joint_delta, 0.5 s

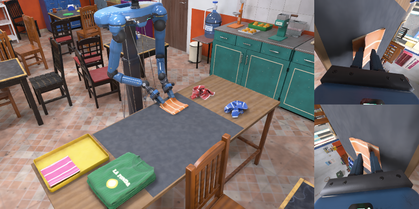R joints -32 -24 107 -29 -34 -46, 426 -73 836, 80 18 -58, -59 0 -81, 24. L joints -38 -23 107 -36 -37 -37, 419 53 836, 80 -17 -58, 58 0 81, 24. Torso joints 721. Base. Camera 1738 -1190 1981, -65 52 -56, 65 76 -3

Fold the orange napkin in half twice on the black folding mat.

R456468524444484574500 L448469522449475573500 B500500500
